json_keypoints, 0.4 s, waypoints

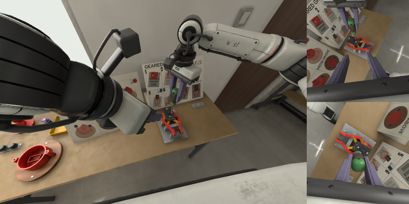R 457 -171 229, 0 0 -100, 89 47 0, 33. L 331 -36 316, 37 -46 -81, -77 -64 0, 52. Base. Head -10 49. Camera 147 -14 568, 65 -12 -75, -17 -98 0
{"right": {"points": [457.1, -170.9, 348.9, 433.4, -183.0, 229.0, 480.0, -158.5, 228.9]}, "left": {"points": [285.7, 18.3, 412.8, 302.8, -59.4, 316.0, 358.3, -13.3, 315.7]}, "base": [0.0, 0.0, 0.000], "head": [-0.175, 0.848]}

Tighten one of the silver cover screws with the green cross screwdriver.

{"right": {"points": [457.5, -170.6, 348.9, 455.5, -179.7, 228.9, 458.4, -159.7, 229.0]}, "left": {"points": [286.0, 18.3, 412.7, 303.1, -59.5, 316.0, 358.6, -13.4, 315.7]}}
